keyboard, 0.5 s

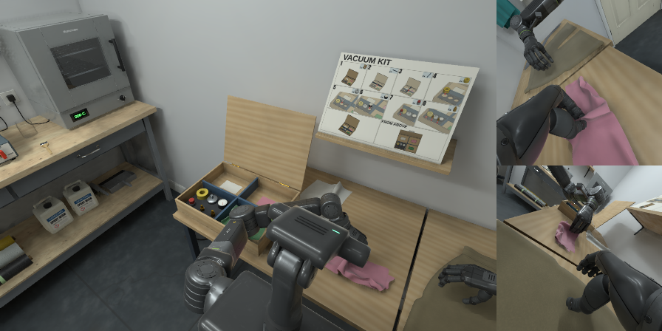R 587 850 434, -24 95 20, -72 -31 62, 58, tips 15 10 124, 21 83 125, 4 83 125, -13 84 121, -28 86 109. L 311 865 568, 0 100 0, -80 0 60, 0, tips 13 -34 124, 17 -49 125, 4 -50 125, -13 -47 121, -28 -49 109. Base. Camera 903, -3 60 80, 100 6 0

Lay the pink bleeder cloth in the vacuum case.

L> r21 w1
